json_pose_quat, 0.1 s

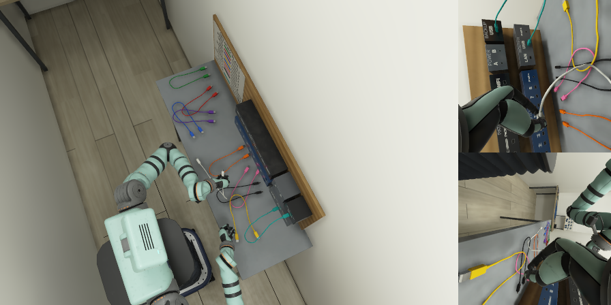R 390 -30 949, 69 18 -70, -26 97 0, 0, tips 13 32 105, 14 47 106, 5 36 63. L 446 202 1029, 35 62 -70, -87 49 0, 2, tips 14 -28 104, 13 -47 106, 5 -38 53. Base. Camera 255 -216 2576, 16 31 -94, 91 -41 2
{"right": {"position": [0.390, -0.030, 0.949], "rotation": [0.381, -0.119, 0.916, 0.049], "gripper": 0.000, "thumb": [0.013, 0.032, 0.105], "index": [0.014, 0.047, 0.106], "middle": [0.005, 0.036, 0.063]}, "left": {"position": [0.446, 0.202, 1.029], "rotation": [0.332, -0.466, 0.797, 0.195], "gripper": 0.002, "thumb": [0.014, -0.028, 0.104], "index": [0.013, -0.047, 0.106], "middle": [0.005, -0.038, 0.053]}, "base": [0.000, 0.000, 0.000]}

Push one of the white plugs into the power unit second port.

{"right": {"position": [0.390, -0.029, 0.949], "index": [0.014, 0.046, 0.106], "middle": [0.005, 0.037, 0.063]}, "left": {"position": [0.445, 0.176, 1.050], "rotation": [0.340, -0.415, 0.826, 0.172], "gripper": 0.000, "thumb": [0.015, -0.039, 0.100], "index": [0.016, -0.035, 0.100], "middle": [0.005, -0.037, 0.053]}}
